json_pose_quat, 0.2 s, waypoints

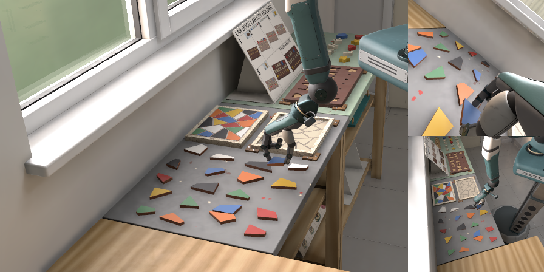R 288 341 67, -6 9 -99, 70 71 2, 23, tips 15 19 124, 16 70 126, 6 44 69. Base. Camera -1030 974 866, 85 -28 -44, -34 -94 -8
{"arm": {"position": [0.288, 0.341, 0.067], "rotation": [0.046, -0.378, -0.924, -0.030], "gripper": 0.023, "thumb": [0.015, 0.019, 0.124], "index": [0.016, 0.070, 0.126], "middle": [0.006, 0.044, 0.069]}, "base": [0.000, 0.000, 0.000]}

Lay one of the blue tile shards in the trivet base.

{"arm": {"position": [0.328, 0.326, 0.066], "rotation": [0.042, -0.418, -0.907, -0.030], "gripper": 0.008, "thumb": [0.015, 0.023, 0.124], "index": [0.016, 0.066, 0.125]}}
